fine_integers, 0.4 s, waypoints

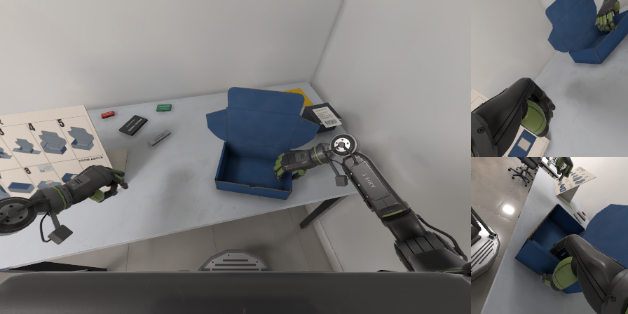R 406 -178 839, 1 12 -99, 9 99 12, 23, tips 15 24 123, 21 62 125, 4 62 125, -13 62 121, -28 75 109. L 332 338 917, 30 -18 -94, -80 49 -34, 0, tips 21 -44 80, 17 -48 124, 6 -44 75, -10 -40 67, -22 -39 60. Base. Head 0 55. Camera 93 1 1418, 57 0 -82, 0 -100 0
40551,-17772,83907,1382,31278,1874,2300,1453,2414,12269,2093,6207,12520,420,6222,12532,-1263,6154,12142,-2788,7500,10905,33223,33846,91739,-14375,25565,-4523,0,2081,-4407,8018,1737,-4773,12410,610,-4383,7463,-971,-4008,6651,-2203,-3887,5981,0,0,0,3,9615

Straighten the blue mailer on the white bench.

40535,-18053,83765,1314,31297,1890,1403,1600,3128,11716,1894,5510,12519,468,5282,11336,-1163,5059,10992,-2525,6145,10304,33202,33747,91767,-14436,25521,-4602,0,2147,-4390,8052,1736,-4783,12412,612,-4383,7454,-964,-3986,6691,-2182,-3804,6030,-53,-70,0,8,9613
